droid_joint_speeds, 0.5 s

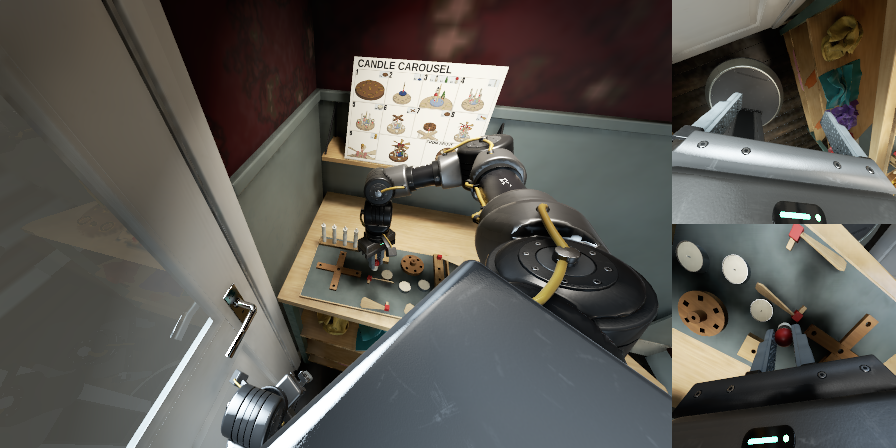R joints 71 61 -99 103 -72 -9 137, 388 -431 85, -14 1 -99, 10 100 0, 23. L joints -5 5 -55 122 0 -100 60, 253 -19 60, 13 -22 -97, 7 -97 23, 110. Torso joints 902. Base. Head -38 47. Camera 113 -50 748, 54 -42 -73, -62 -79 0

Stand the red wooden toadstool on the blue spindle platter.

[-0.10, 0.47, -0.05, 0.41, 0.11, -0.21, -0.71, 1.00, 0.00, 0.00, 0.01, 0.00, 0.00, 0.00, -0.01, 0.00, 0.000, 0.000, 0.000, 0.000, 0.00, 0.00]
